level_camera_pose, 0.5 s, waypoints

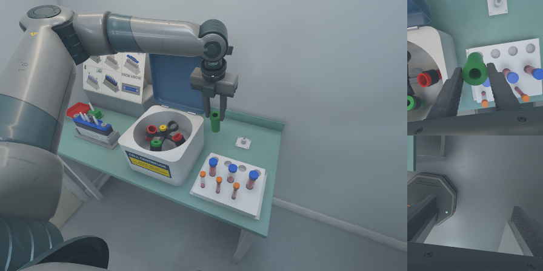R 535 210 104, 0 100 0, 94 0 -35, 128. L 40 395 491, 7 98 16, 93 -1 -38, 41. Base. Head 21 45. Camera 690, 0 71 70, 100 0 0
R634553276500600500594500465128 L510599373507598516593499462041 B500500500 E500500

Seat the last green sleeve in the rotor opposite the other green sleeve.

R634552276500600500594500465128 L464602389513593533593500463035
